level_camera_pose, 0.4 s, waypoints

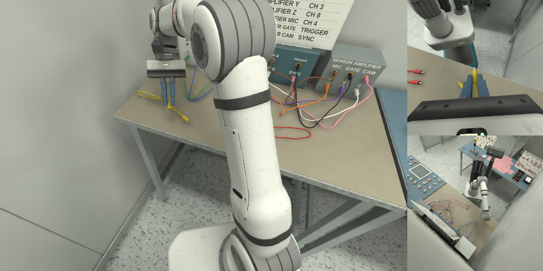R -108 385 471, 2 81 -59, -100 0 -4, 11. Base. Head -10 49. Camera 475, 0 76 65, 100 0 0
R473596368502581441400500496011 B500500500 E500500

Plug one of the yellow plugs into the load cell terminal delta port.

R474588377474583451411499545000 B499500500 E501500
